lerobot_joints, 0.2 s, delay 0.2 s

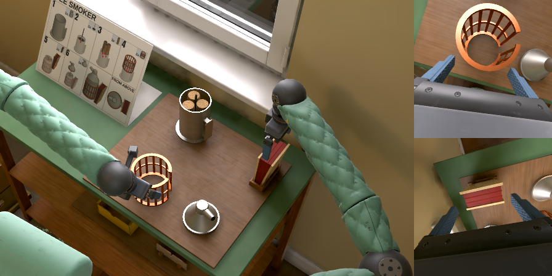R joints 106 56 -95 101 -80 96 -29, 776 -344 983, 0 0 -100, -96 27 0, 109. L joints 106 31 -102 139 -114 82 102, 548 -11 892, 49 -8 -87, -17 -99 0, 110. Torso joints 505. Camera -221 -411 2320, 57 16 -81, 33 -94 5
{"right_j1.pos": 105.6, "right_j2.pos": 56.0, "right_j3.pos": -95.1, "right_j4.pos": 101.4, "right_j5.pos": -80.1, "right_j6.pos": 95.6, "right_j7.pos": -28.7, "right_grip.pos": 99, "left_j1.pos": 106.4, "left_j2.pos": 30.7, "left_j3.pos": -102.0, "left_j4.pos": 139.0, "left_j5.pos": -113.7, "left_j6.pos": 82.2, "left_j7.pos": 101.8, "left_grip.pos": 100, "t1.pos": 504.9}

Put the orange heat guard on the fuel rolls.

{"right_j1.pos": 105.6, "right_j2.pos": 56.0, "right_j3.pos": -95.1, "right_j4.pos": 101.4, "right_j5.pos": -80.1, "right_j6.pos": 95.7, "right_j7.pos": -28.7, "right_grip.pos": 99, "left_j1.pos": 104.2, "left_j2.pos": 30.5, "left_j3.pos": -103.3, "left_j4.pos": 138.0, "left_j5.pos": -116.9, "left_j6.pos": 81.4, "left_j7.pos": 101.6, "left_grip.pos": 100, "t1.pos": 504.9}
